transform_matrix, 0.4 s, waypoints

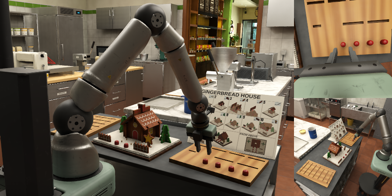R 509 -252 83, 34 -4 -94, -11 -99 0, 36. Base. Camera -562 -598 525, 85 49 -20, 50 -87 1
matrix: 0.934 -0.106 0.341 0.509 -0.100 -0.994 -0.035 -0.252 0.342 -0.001 -0.940 0.083; gripper: 0.036
base: 0.000 0.000 0.000

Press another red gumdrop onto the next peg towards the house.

matrix: 0.933 -0.110 0.344 0.511 -0.103 -0.994 -0.039 -0.252 0.346 0.001 -0.938 0.078
